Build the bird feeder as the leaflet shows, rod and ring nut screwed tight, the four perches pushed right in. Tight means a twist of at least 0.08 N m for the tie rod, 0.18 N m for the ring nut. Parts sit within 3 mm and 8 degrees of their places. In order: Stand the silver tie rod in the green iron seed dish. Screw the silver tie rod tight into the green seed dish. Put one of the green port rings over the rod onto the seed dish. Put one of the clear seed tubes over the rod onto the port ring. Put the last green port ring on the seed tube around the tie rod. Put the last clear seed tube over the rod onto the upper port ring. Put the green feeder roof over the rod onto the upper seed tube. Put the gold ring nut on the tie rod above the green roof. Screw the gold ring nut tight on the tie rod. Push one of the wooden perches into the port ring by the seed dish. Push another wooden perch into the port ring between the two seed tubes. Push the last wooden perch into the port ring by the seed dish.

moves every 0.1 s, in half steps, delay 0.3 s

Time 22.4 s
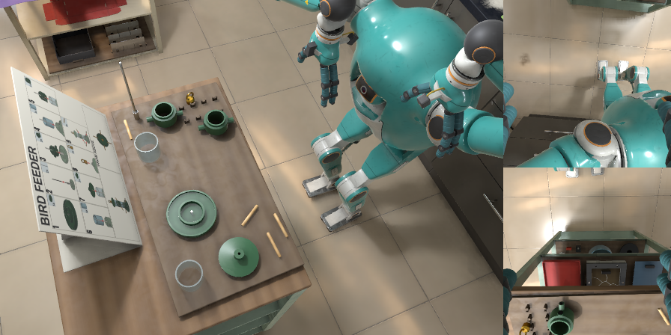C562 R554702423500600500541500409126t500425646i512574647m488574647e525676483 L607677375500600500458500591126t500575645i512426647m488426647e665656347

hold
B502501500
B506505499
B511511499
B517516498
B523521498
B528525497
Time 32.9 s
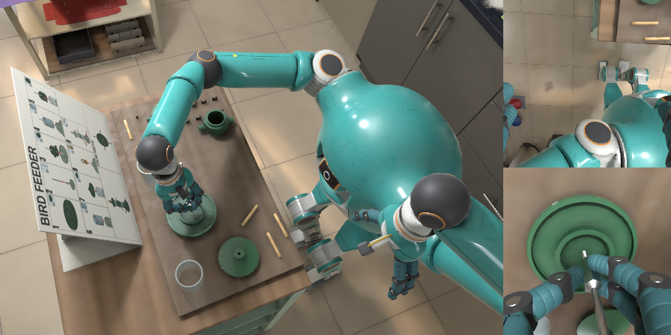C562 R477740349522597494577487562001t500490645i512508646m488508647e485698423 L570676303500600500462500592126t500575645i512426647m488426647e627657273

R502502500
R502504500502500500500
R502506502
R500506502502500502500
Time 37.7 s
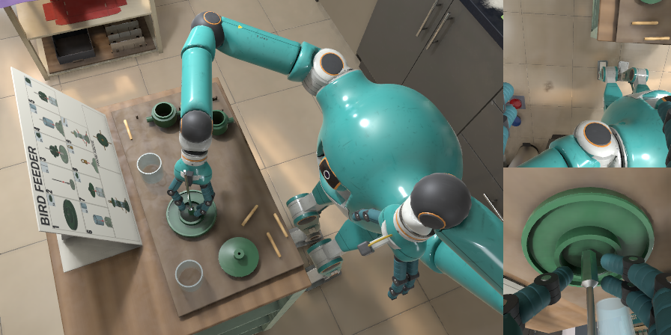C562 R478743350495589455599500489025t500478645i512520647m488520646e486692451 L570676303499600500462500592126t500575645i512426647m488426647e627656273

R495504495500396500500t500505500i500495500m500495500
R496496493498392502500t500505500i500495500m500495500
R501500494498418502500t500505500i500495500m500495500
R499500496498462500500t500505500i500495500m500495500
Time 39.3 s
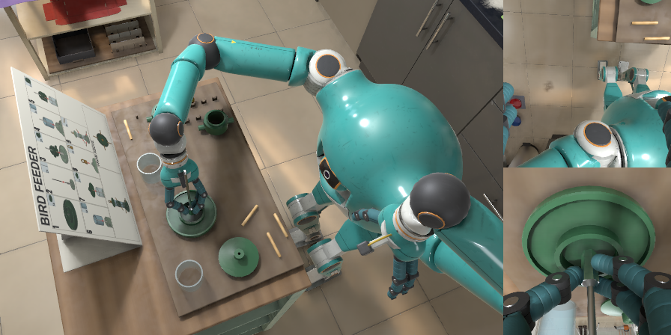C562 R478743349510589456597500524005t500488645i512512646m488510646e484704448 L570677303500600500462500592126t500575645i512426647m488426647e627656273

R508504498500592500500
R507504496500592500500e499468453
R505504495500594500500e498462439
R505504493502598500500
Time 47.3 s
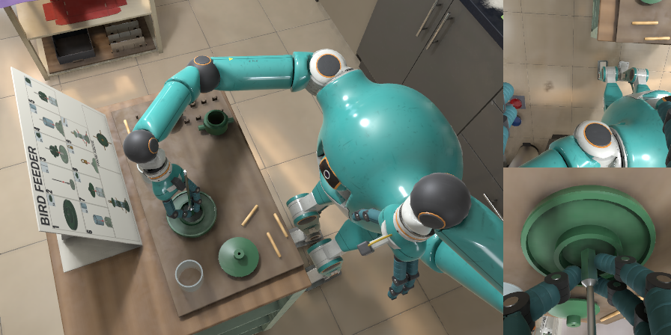C562 R478743349539589476554500584006t500488645i512514647m488508647e483709429 L570677303500600500462500592126t500575645i512426647m488426647e628656273

R505502505500600498500t500517492i500484494m500488494e508476558
R505502503500596498500
R507502503500592498500
R506502501502592500500
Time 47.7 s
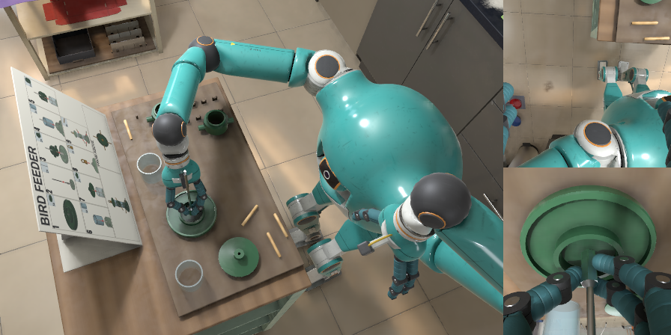C562 R478744349508589455598500519003t500489645i512513646m488506646e484706448 L570677303500600500462500592126t500575645i512426647m488426647e628656273

R506504501502594500500
R508504498500598500500e496486448
R507504496500602500500e495492425
R507504496502606500500e498492409
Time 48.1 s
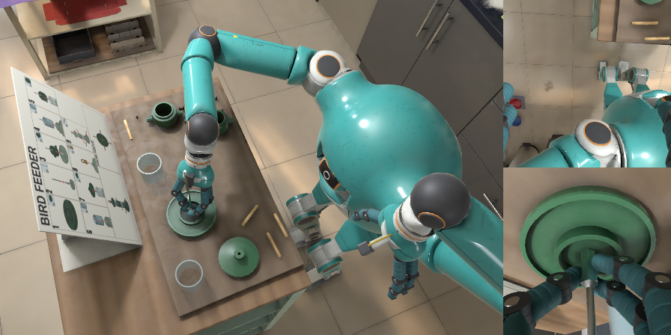C562 R479744349479589460588500453003t500489645i512512646m488506646e484701446 L570676303500600500462500592126t500575645i512426647m488426647e627656274

R507504494502610500500e504490397
R507504493502610500500e514470397
R506504491502610500500e527438401
R504504491502610500500e540416406 Le498500500
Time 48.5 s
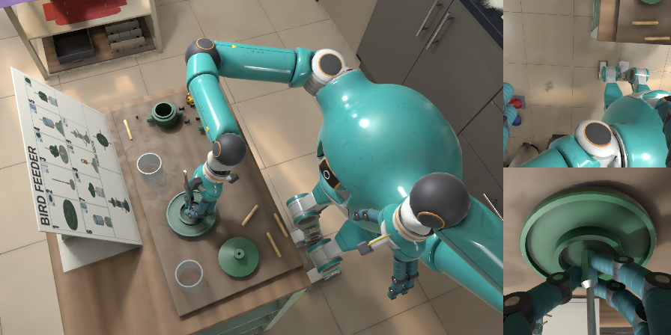C562 R479744349457589486530500405003t500489645i512512646m488506646e484698429 L570677303500600500462500592126t500575645i512426647m488426647e628656273

R502504491500608500500t500515493i500488495m500491496e546428413
R502502491500582500500t500506497i500495498m500496498e534460438
R501500494500542500500t500499500i500501500m500501500e517488464
R502500498500480500500t500498500i500502500m500502500
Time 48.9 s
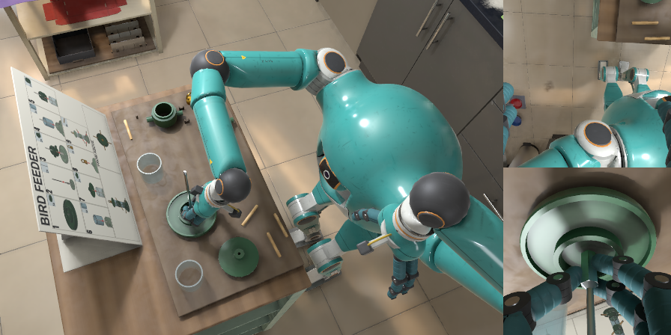C562 R479744349458589518461500408003t500489645i512512646m488506646e489687414 L570677303500600500462500592126t500575645i512426647m488426647e627656273

R503500504500424500500t500498500i500503500m500503500
R504498507500394500500t500497500i500504500m500504500e480488582
R500498508500388500500t500494500i500506500m500511500e481490596
R499498506500388500500t500494500i500504500m500512500
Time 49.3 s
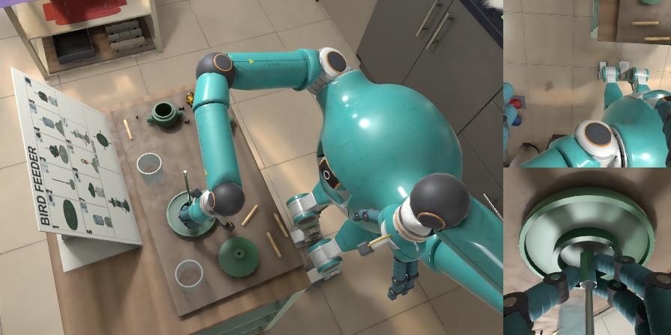C562 R479744349459589519459500409008t500486645i512514646m488509646e492682411 L570677303500600500462500592126t500575645i512426647m488426647e628656273

R497500505500388500500t500497500
R495502505500392500500t500499500m500503500
R493500506500398500500e496524591
R495500503500404500500m500498500e501520573
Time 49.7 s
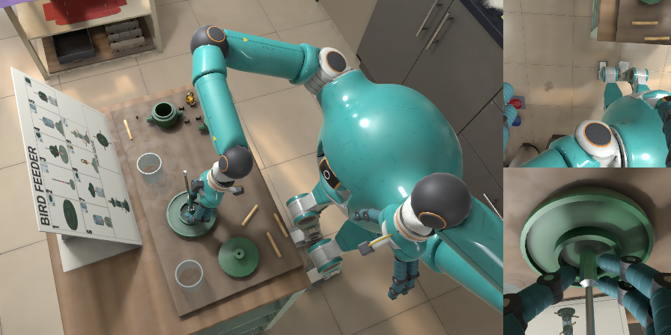C562 R480743349457589486530500405021t500480645i512518646m488519646e489681427 L570676303499600500462500592126t500575645i512426647m488426647e628656273

R494500501500408500500
R494498499500412500500
R494500499500414500500
R493498497498412500500e488556500 Le500500500
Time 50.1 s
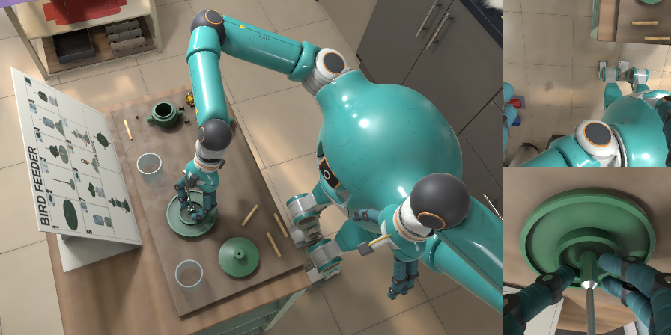C562 R479743349481589459590500457022t500480645i512519646m488519646e487688448 L570676303499600500462500592126t500575645i512426647m488426647e628656273

R495500497498410500500t500505500i500496500m500496500e482582479
R495502497500404502500e482590453
R495502497500398502500t500505500i500496500m500496500
R497500495498392500500t500505500i500496500m500496500
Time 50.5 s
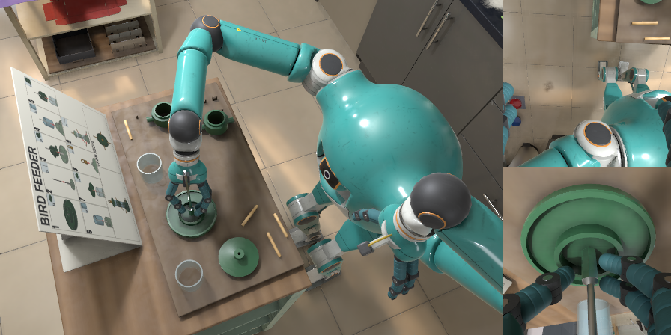C562 R478743349510589455598500520020t500481645i512518646m488518646e485699448 L570677303499600500462500592126t500575645i512426647m488426647e627656273

R498502492498398500500t500505500i500496500m500496500
R499498494498438502500t500505500i500496500m500496500
R500500498500478502500t500505500i500500499m500496501
Rt500500499i500499499m500496500
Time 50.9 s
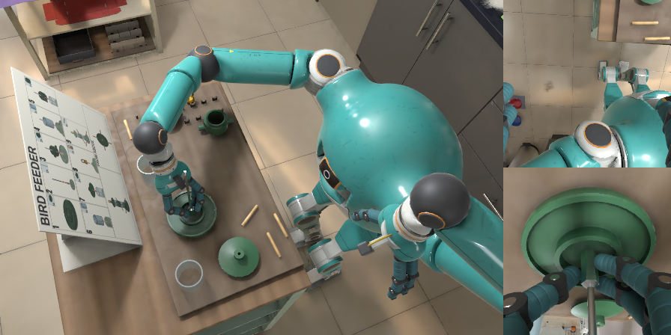C562 R478743349538589473558500582009t500487646i512515647m488513646e483708432 L570677303500600500462500592126t500575645i512426647m488426647e628656273

Rt500500499m500495500
R500500500500512502500t500503499m500499500
R500502502500550502500t500511496i500493497m500495497
R501502506500588500500t500517492i500487495m500489494
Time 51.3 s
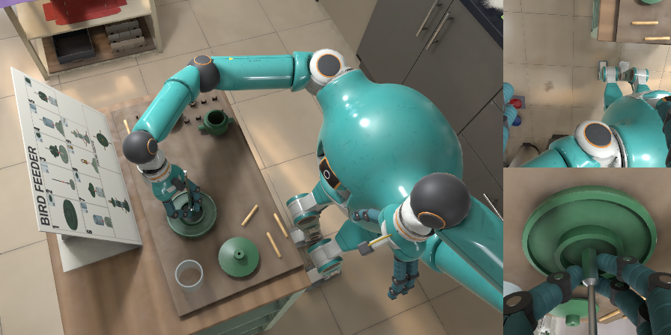C562 R478743348540589477549500587007t500488646i512515647m488510647e483708428 L570677303500600500462500592126t500575645i512426647m488426647e628656273

R504502507500604498500t500519491i500484494m500485493e503490587
R504502507500602498500e506478572
R505502505500598500500m500488494
R505502505502594500500
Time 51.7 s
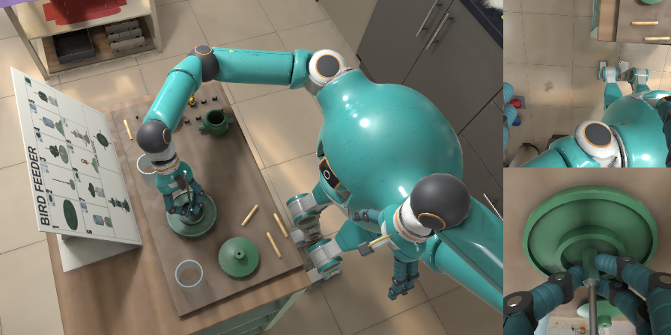C562 R478744349522589460587500550003t500491645i512514646m488508646e483708442 L570677303500600500462500592126t500575645i512426647m488426647e628656273

R507504503502592498500
R507504503500592498500
R509504502500594500500
R508504500502598500500
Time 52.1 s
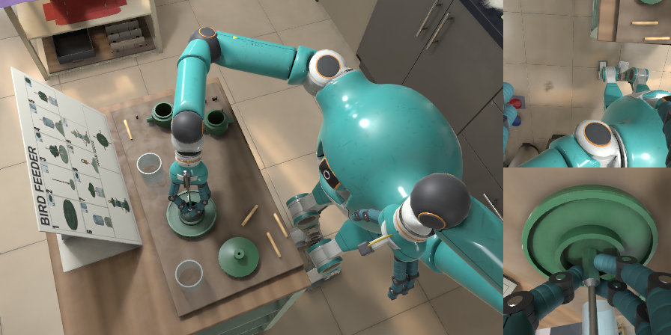C562 R478744349492589456598500482003t500491645i512514646m488507646e484703449 L570676303499600500462500592126t500575645i512426647m488426647e628656273

R508504498502602500500
R507504496502606500500
R507504494502610500500
R507504493502612500500e515470395
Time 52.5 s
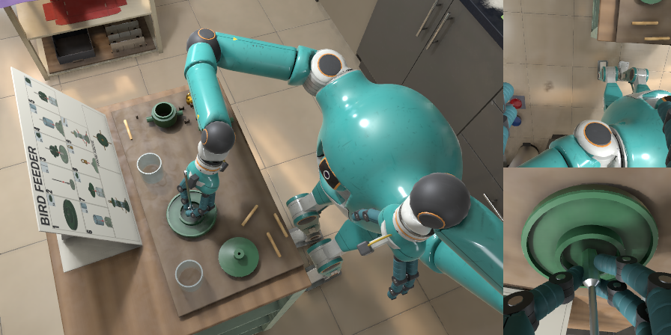C562 R478744349464589472562500421002t500491645i512514646m488507645e484698439 L570677303500600500462500592126t500575645i512426647m488426647e627656273

R506504491502610500500m500490496e529436400
R506504491502610500500e540424406 Le502500498
R504504489500604500500t500514493i500489496m500493497e542440416
R502502491500572502500t500505498i500496499m500498499e531468441
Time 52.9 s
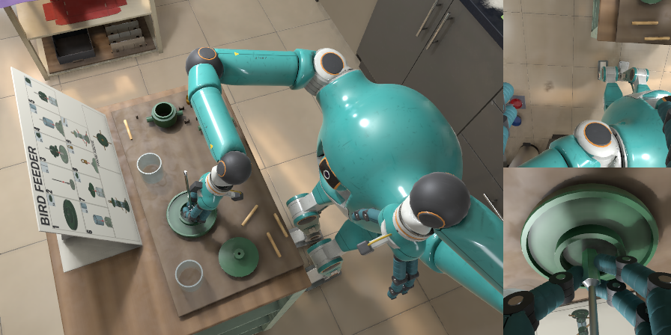C562 R479744350456589506486500401002t500491645i512514646m488506645e487691418 L570676303500600500462500592126t500575645i512426647m488426647e628656273

Rt500499500i500501500m500501500e519478472
R502500498500468500500t500498500i500502500m500502500e503476516
R502500502500416498500t500497500i500503500m500503500
R501500506500392500500t500497499i500504500m500504499
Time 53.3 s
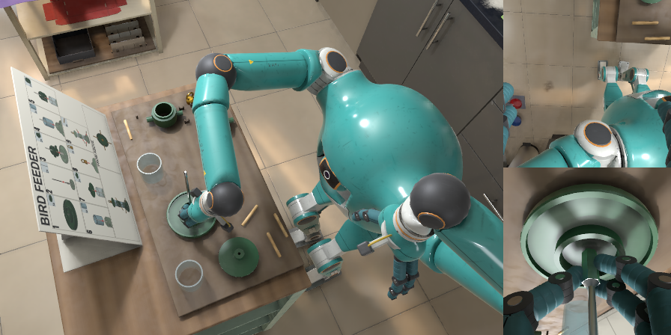C562 R479744349464589528438500422004t500489646i512515646m488507645e494682407 L570677303500600500462500592126t500575645i512426647m488426647e627656273

R499500506500388500500t500492499i500506500m500510500
R497500507500386500500t500492500i500503501m500511501
R497500505500388500500t500495500i500500501m500511501
R495500505500394500500m500504501e492520600
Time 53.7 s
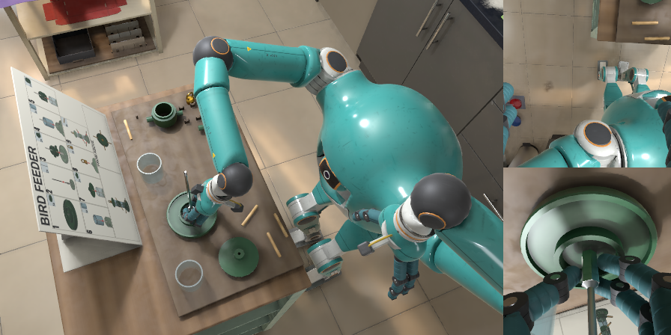C562 R479744349455589503493500400011t500486645i512518646m488510645e491680417 L570677303499600500462500592126t500575645i512426647m488426647e628656273

R495498503500400500500m500500501
R495498503500406500500
R492500502498410500500
R492500500498412500500e499526533
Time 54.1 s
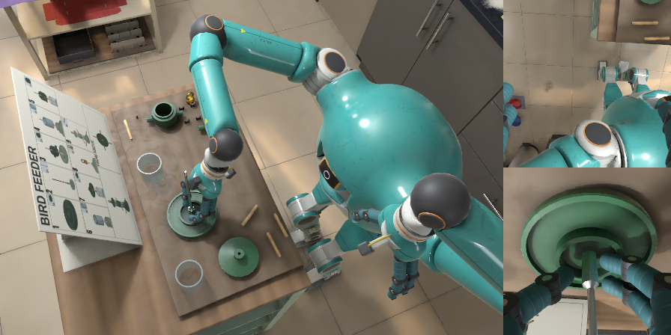C562 R479744349469589467573500432023t500479645i512519647m488521647e487685442 L570676303499600500462500592126t500575645i512426647m488426647e627656273

R494500499500412500500e494532511
R495498497500412502500e487560497 Le498500500
R495502497500408502500t500504501i500494500m500494500e480588473
R493500497498402500500e482588451
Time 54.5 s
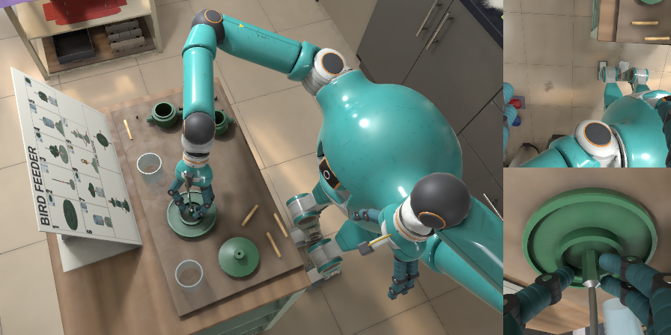C562 R478743349496589455600500490023t500479645i512519647m488519647e486691450 L570676303499600500462500592126t500575645i512426647m488426647e628656273

R495502497498396500500t500505500i500494499m500494499
R497500495498392500500t500506500i500494500m500494500
R498500492500406502500t500506500i500494500m500499500
R501500494500448502500t500506500i500499500
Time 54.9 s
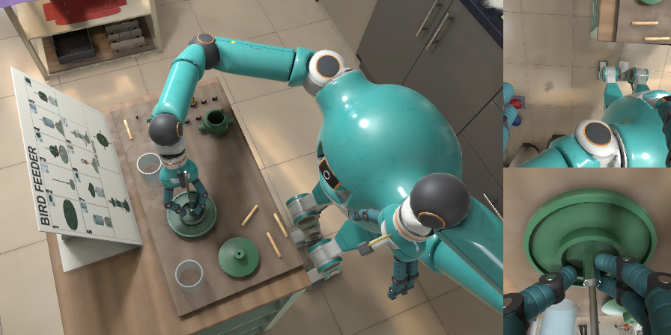C562 R478744349527589463582500558014t500483646i512514647m488515647e483707441 L570677303500600500462500592126t500575645i512426647m488426647e627656273

Rt500502499i500496499m500497499
Rt500508496i500490496m500491497
Rt500515492i500484493m500486494
R500500500500516500500t500518491i500483492m500486494
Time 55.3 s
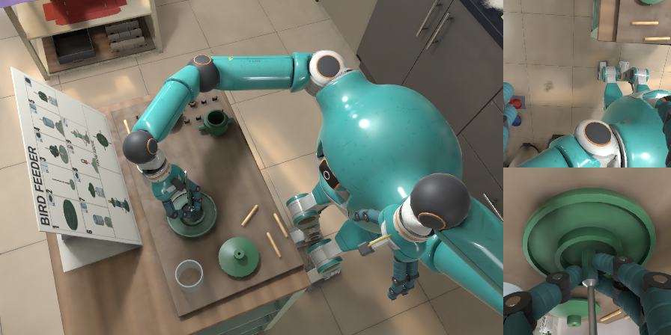C562 R478743348540589477550500587008t500488646i512513648m488513647e483708429 L570677303500600500462500592126t500575645i512426647m488426647e627656273

R501502504500558500500t500512494i500488495m500491496
R503502505500594500500e501494587
R504502507500604500500
R505504505500600500500t500514494i500487495m500490496
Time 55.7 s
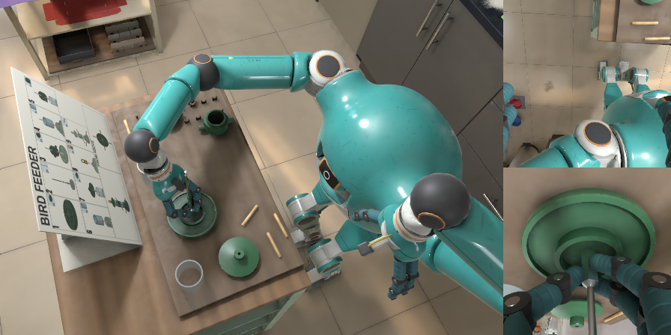C562 R478744348537589474558499581004t500489645i512511647m488509646e483708430 L570677303500600500462500592126t500575645i512426647m488426647e627656273

R505504503500596500500t500516492i500486494m500489495
R505504503500594498500t500518491i500484493m500488495
R504504501500594498500e503470505
R506504501502592500500t500517491
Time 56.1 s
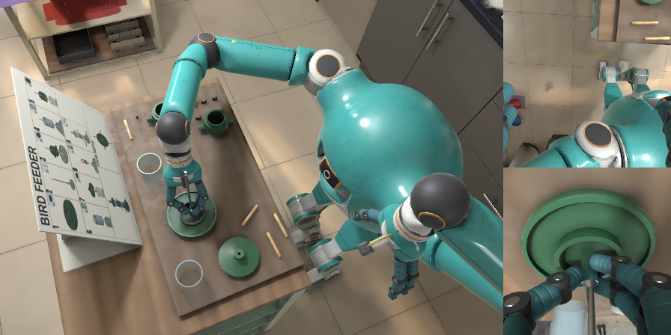C562 R478744349505589455599501513004t500489645i512511647m488509646e484705448 L570677303500600500462500592126t500575645i512426647m488426647e628656273

R506504499502594500500
R506506499502600500500e494492438
R505506497502604500500
R505506495502608500500
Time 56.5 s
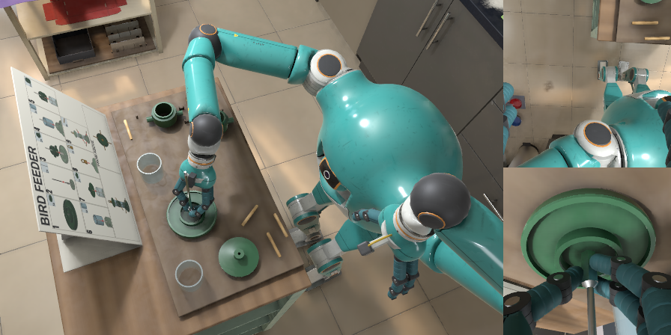C562 R479744349476589461585500447003t500489645i512510647m488509646e484699446 L570676303500600500462500592126t500575645i512426647m488426647e627656273

R503506495502612500500
R503506493502612500500e518466396
R503506493502610500500e531432402
R500506492504610499500e544418407 Le502498498
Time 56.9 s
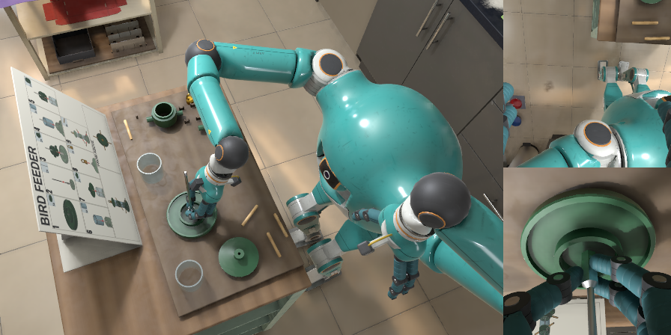C562 R480744349456589489522499402003t500490645i512511647m488509646e484698427 L570676303500600500462500592126t500575645i512426647m488426647e627656273

R499506494502600500500t500511495i500489496m500493497e543438420
R499504496502568500500t500503499i500497499m500498499
R500502498500520500500t500499500i500501500m500501500e515478483
R501502504500456500500t500498500i500503500m500502500
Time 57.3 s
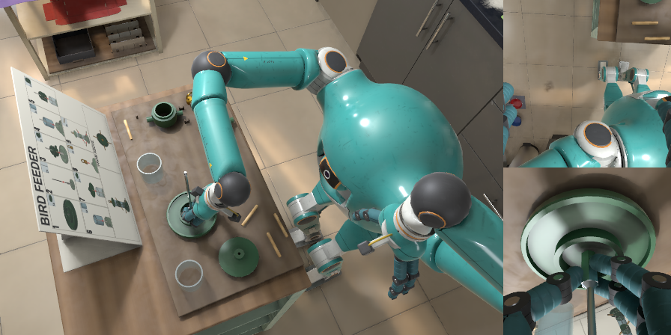C562 R480744348462589524447500415003t500489645i512510646m488508646e492683408 L570677303500600500462500592126t500575645i512426647m488426647e627656273

R500502508500408500500t500497500i500504500m500504500e487476566
R498500509500390500500t500495500i500506500m500507500e477496588
R498498509500388500500t500493500i500507500m500509500
R497500507500388500500t500495500
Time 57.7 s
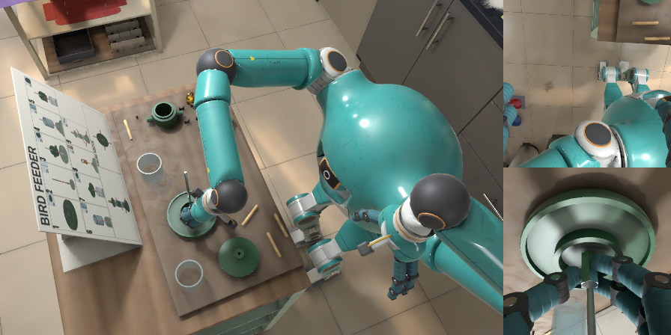C562 R480744349457589515466499406009t500486645i512513646m488511646e492679413 L570677303500600500462500592126t500575645i512426647m488426647e627656273

R495498505500390500500i500503500m500503500
R495500505500396500500e492522593
R495500503500400500500
R494500501500406500500
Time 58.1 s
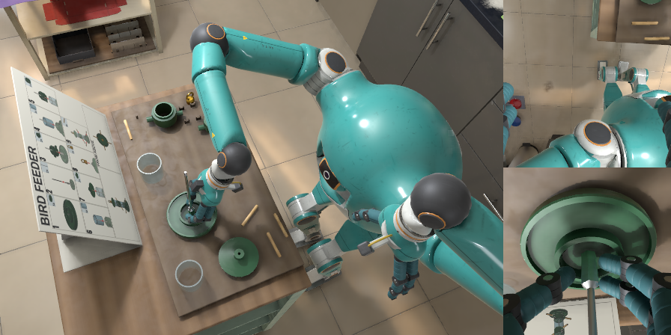C562 R479744349460589479547500412022t500480645i512519646m488519646e488683434 L570676303499600500462500592126t500575645i512426647m488426647e627656273

R492502502500410500500e499526547
R494500499498412500500e498526531
R493498497498412500500e490544512
R495498497498412502500t500501500i500499500e485568495
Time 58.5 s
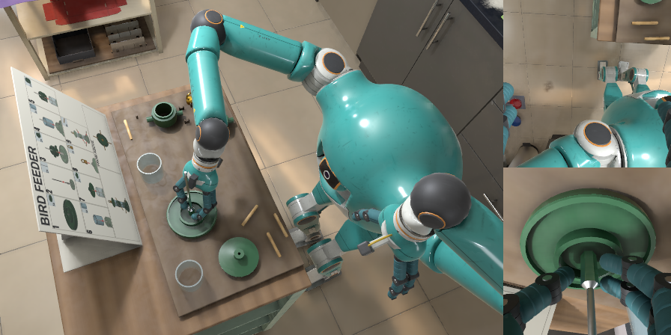C562 R479744349480589460589500455022t500480645i512520646m488519646e487687446 L570677303500600500462500592126t500575645i512426647m488426647e627656273

R495502497500408502500t500504500i500495500m500496500e481584469
R495500497500402500500e482584442
R495498495498396500500t500504500i500495500m500496500
R497508495500390502500t500504500i500495500m500496500
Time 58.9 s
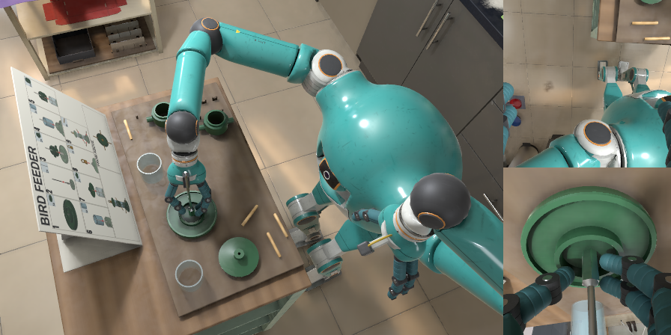C562 R478744349508589455598500518022t500480645i512519646m488519646e485696449 L570677303500600500462500592126t500575645i512426647m488426647e627657273

R499498494498412502500t500504500i500495500m500496500
R502500498500456500500t500504500i500499500m500496500
Rt500504500i500501499m500496500
Rt500499500i500499499m500501500
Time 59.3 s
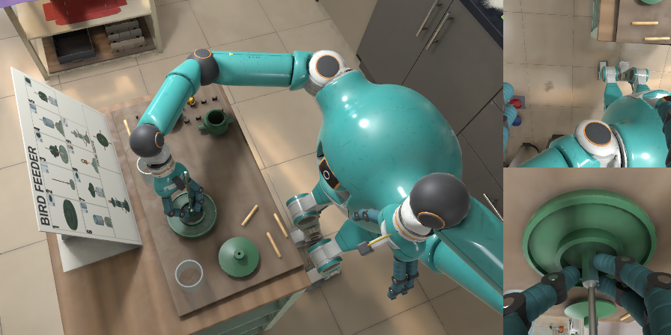C562 R478744348537589473559500581011t500485645i512514647m488514646e483708434 L570676303500600500462500592126t500575645i512426647m488426647e627656273

Rt500506497i500493498m500496498
R500502500500524502500t500510495i500490497m500493497
R501504504500568502500t500508497i500493498m500494498e497496566
R503502505500598500500t500508497i500492498m500494498
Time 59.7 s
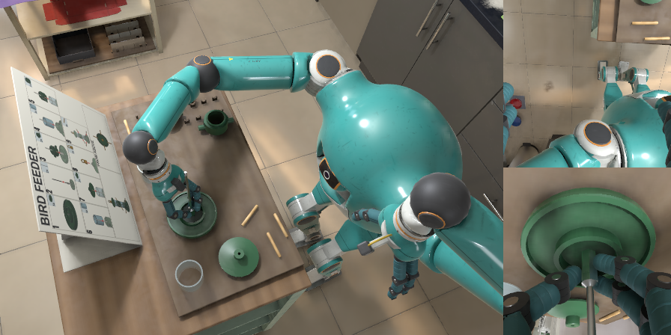C562 R478744348540589477550500587009t500487645i512513646m488512647e483708429 L570676303500600500462500592126t500575645i512426647m488426647e627656273

R505502505500604498500t500509496i500490496m500493497e507480582
R505504503500600498500t500513494i500489495m500491496
R504504501500596500500t500515493i500488495m500490496e508468541
R506504501500594498500t500516492i500486494
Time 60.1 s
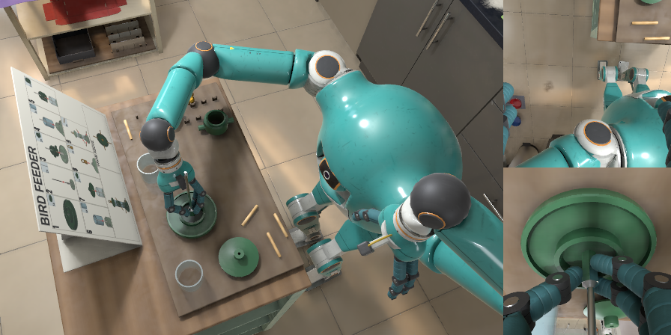C562 R478744349519589459590500543004t500489645i512511646m488510646e483706444 L570676303499600500462500592126t500575645i512426647m488426647e627656273

R506504499500592498500m500490496
R506504499502592498500
R505504497502592500500e499466455
R505506497502594500500e500462439
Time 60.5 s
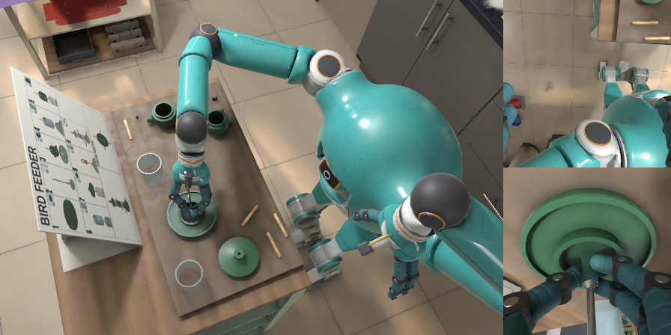C562 R479744349492589455599500483003t500489644i512511646m488509645e485701450 L570677303500600500462500592126t500575645i512426647m488426647e627656273

R505506495502598500500
R503506493502604500500
R503506493502608500500e508486396
R500506492502612500500
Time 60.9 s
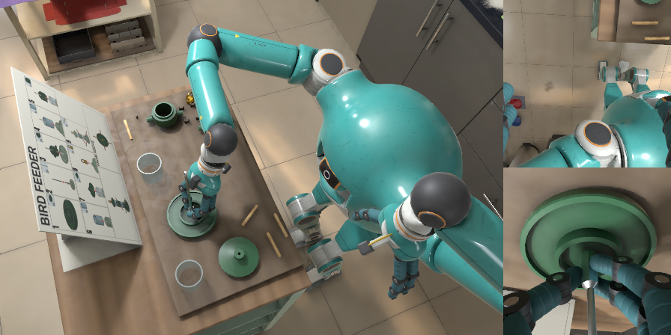C562 R479744349463589473558499419003t500489644i512511646m488508645e485693438 L570677303500600500462500592126t500575645i512426647m488426647e627656273

R500506492502612500500e524474397
R498506492502612500500e538452405 Le504496497
R498506492502600500500t500511496i500491497m500495498e541450418
R499504494502566500500t500503499i500498499m500499499e528474447
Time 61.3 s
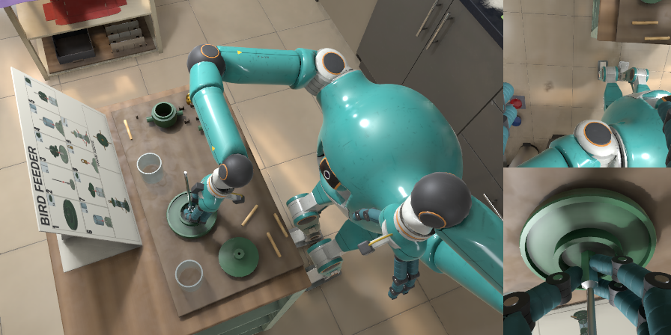C562 R480744349455589503492499400003t500489644i512511645m488508645e486691422 L570676303500600500462500592126t500575645i512426647m488426647e627656273

R497502496500518500500t500499500i500501500m500501500
R498502502500458500500t500498500i500503500m500502500
R499500506500410500500t500497499i500505500m500504500
R500500508500390500500t500496499i500506500m500507500e479492586
